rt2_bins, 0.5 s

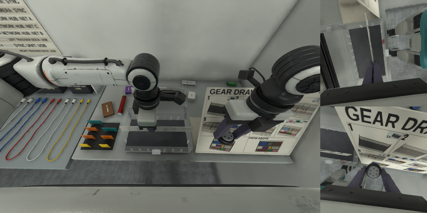R 299 -234 156, 0 0 -100, 0 -100 0, 56. L 341 33 125, 0 0 -100, -100 1 0, 2. Base. Head 0 52. Camera 145 0 517, 62 0 -79, 0 -100 0

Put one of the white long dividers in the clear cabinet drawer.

0 128 128 128 128 128 128 157 115 128 116 128 128 128 255 128 128 128 128 128
